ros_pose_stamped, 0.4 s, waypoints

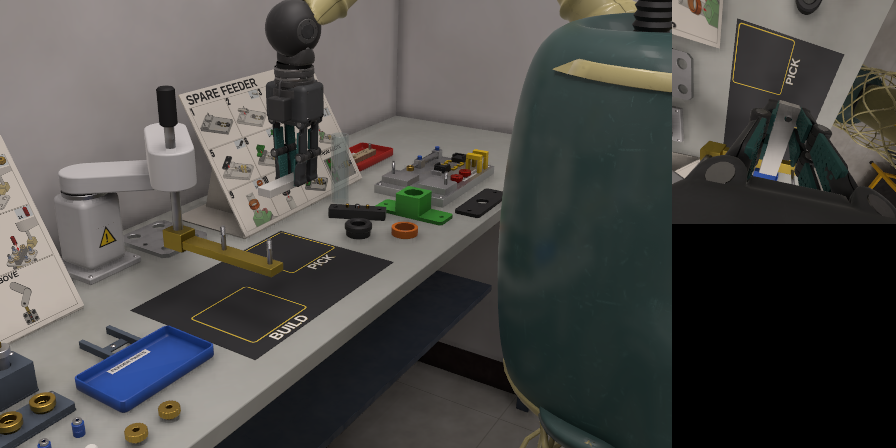R 578 -21 1042, 0 1 -100, -100 4 0, 25. Base. Camera -132 960 1449, 50 -78 -38, -84 -54 0
pose: {position: {x: 0.5784, y: -0.0209, z: 1.0420}, orientation: {x: -0.692, y: 0.722, z: 0.002, w: 0.002}}
gripper: {position: 0.0251}
base: {forward: 0.0000, left: 0.0000, turn_left: 0.000}

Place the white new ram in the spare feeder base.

pose: {position: {x: 0.5793, y: -0.1698, z: 1.0307}, orientation: {x: -0.695, y: 0.719, z: 0.000, w: 0.001}}
gripper: {position: 0.0142}
